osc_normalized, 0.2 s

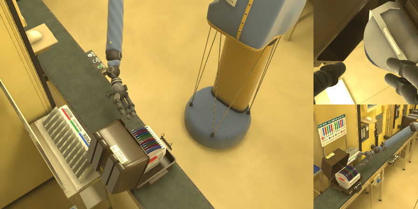R 871 -140 239, 48 86 -17, -52 12 -84, 70, tips 0 -47 176, 15 45 178, -15 46 178. Base. Camera 1495 618 1811, -41 -36 -84, -68 74 2

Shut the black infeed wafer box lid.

[-0.035, -0.006, 0.111, 0.079, 0.243, -0.181, 0.07, 0.000, 0.000, 0.000, 0.000, 0.000, 0.000, 0.000, 0.000, 0.000, 0.000, 0.000, 0.000]
